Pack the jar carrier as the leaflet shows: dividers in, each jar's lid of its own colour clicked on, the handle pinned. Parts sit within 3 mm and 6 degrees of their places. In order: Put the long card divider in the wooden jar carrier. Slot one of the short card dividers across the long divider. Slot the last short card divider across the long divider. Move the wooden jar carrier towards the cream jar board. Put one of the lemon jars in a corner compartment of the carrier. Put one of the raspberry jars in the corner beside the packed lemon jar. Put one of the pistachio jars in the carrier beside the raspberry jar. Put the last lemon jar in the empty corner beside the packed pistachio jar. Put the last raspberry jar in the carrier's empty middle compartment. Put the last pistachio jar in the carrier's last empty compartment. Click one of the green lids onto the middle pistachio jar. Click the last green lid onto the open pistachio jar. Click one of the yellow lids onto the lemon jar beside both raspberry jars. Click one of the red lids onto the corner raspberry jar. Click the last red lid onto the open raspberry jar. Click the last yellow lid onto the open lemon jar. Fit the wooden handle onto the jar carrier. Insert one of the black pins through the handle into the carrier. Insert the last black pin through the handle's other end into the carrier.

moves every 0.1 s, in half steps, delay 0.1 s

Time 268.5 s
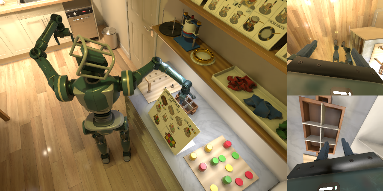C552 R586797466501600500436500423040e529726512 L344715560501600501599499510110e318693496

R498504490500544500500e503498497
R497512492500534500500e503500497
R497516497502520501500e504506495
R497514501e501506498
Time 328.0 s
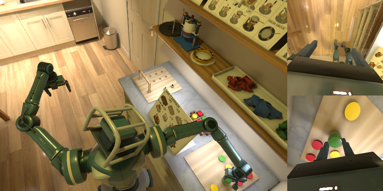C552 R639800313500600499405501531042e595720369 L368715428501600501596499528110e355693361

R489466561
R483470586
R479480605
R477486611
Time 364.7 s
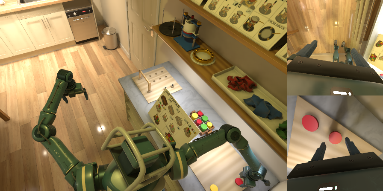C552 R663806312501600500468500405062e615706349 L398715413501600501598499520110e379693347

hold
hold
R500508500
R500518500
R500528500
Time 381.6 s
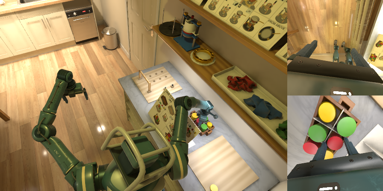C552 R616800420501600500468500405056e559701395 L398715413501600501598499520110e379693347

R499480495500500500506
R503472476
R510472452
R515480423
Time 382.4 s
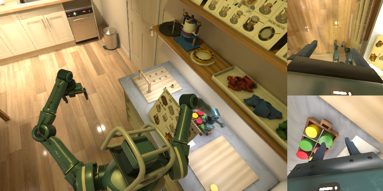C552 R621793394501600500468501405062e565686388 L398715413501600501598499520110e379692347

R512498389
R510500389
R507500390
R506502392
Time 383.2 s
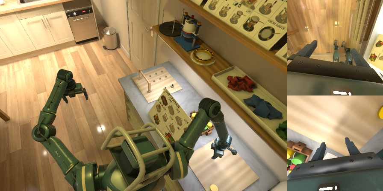C552 R623793348501600501468501405062e587675368 L398715413501600501598498520110e379693347

R495516390e560498431
R487524392e557512443
R482530394e552536468
R483530395e549550480
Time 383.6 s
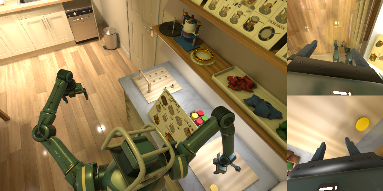C552 R621798325501600501468501405062e599678356 L398715413501600501598499520110e379693347

R489528393e550556474
R489528405e547562479
R490528422e541562482
R494524448e529546487
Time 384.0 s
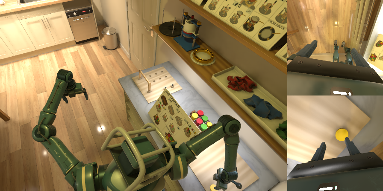C552 R618804305501600500468501405062e609690352 L398715413501600501598499520110e379693347

R496518472
R497510489
hold
hold
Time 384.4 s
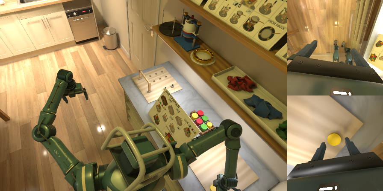C552 R618806301501600500468500405062e611694350 L398715413501600501598499520110e379693347

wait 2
R501506503
R500514504
R499526506
R500532504
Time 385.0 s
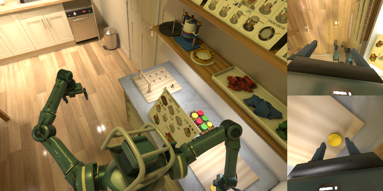C552 R617808302501600500468500405062e612696349 L398715413501600501598499520110e379693347

R501528503
R499520502
hold
R500504500
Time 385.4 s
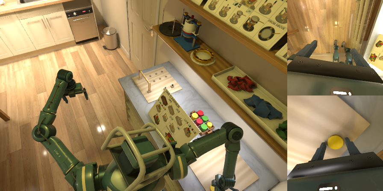C552 R617814303501600500468500405062e613699348 L398715413501600501598499520110e379693347

hold
R500500500
R500500500500500500460
R500500500500500500460
R500500500500500500460
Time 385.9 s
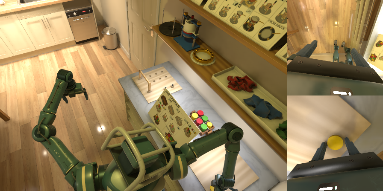C552 R617814303501600500468500405051e613699348 L398715413501600501598499520110e379693347

R500500500500500500460
R500500500500500500490
R500500500500500500490
R499498502500500500490
R500488504
R501476514
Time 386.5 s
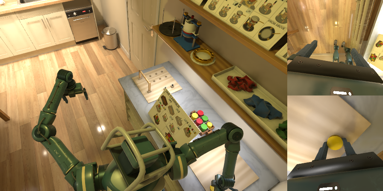C552 R617813303501600500468500405047e613698348 L398715413501600501598499520110e379693347

R505456535
R510440557
R513432573
R514436583
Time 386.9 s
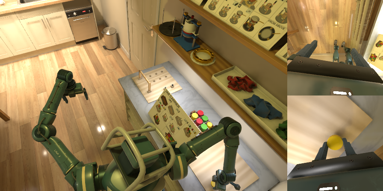C552 R619803312501600500468500405047e604685355 L398715413501600501598499520110e379693347

R514452594
R518468603
R520486607
R518496611
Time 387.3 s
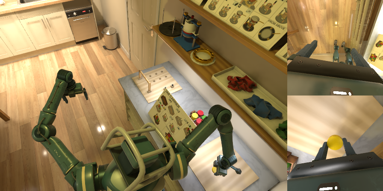C552 R622794329501600500468500405047e594678364 L398715413501600501598499520110e379693347

R518500611
R519502613
R516500614
R516498614
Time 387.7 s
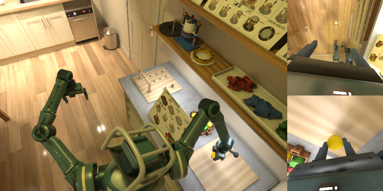C552 R626794355501600500468500405047e581682377 L398715413501600501598499520110e379693347

R518498615
R520500612
R519500613
R518498615
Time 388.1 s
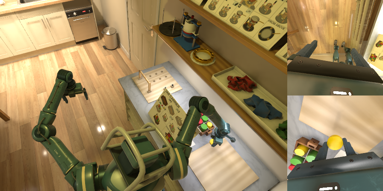C552 R630794379501600500468500405047e573689386 L398715413501600501598499520110e379693347

R518496615
R519498613
R516502602
R513508584
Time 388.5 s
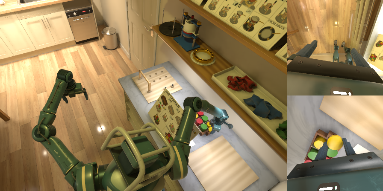C552 R633794403501600499468500405047e571699391 L398715413501600501598499520110e379693347

R509510556
R506510529
R503506511
hold
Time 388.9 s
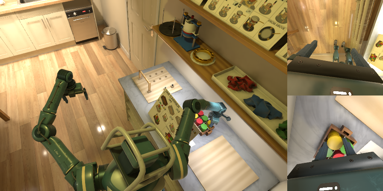C552 R635796414501600500468500405047e572705392 L398715413501600501598499520110e379693347

hold
hold
R500500500
R499504502
R498510503
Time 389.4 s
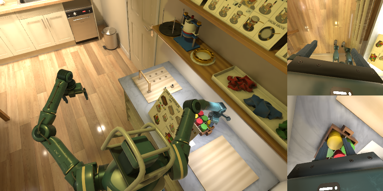C552 R635796414501600500468500405047e572705392 L398715413501600501598499520110e379693347

R498512503
R499512502
R500512500
R500512500
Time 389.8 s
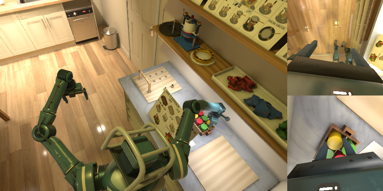C552 R635798414501600500468500405047e572706392 L398715413501600501598499520110e379693347

R500514500
R500512500
R499506502
R497502501
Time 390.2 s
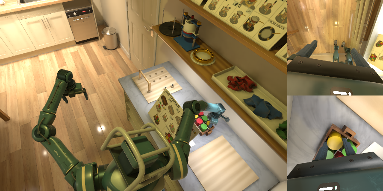C552 R635800414501600500468500405047e573707392 L398715413501600501598498520110e379693347

R497500501
hold
hold
hold
R500500500500500500515
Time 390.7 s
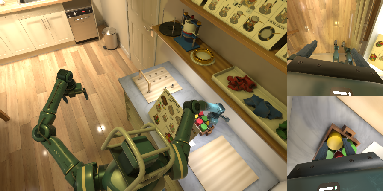C552 R634800414501600500468500405047e572707392 L398715413501600501598499520110e379693347

R500500500500500500508
hold
hold
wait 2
R497490501
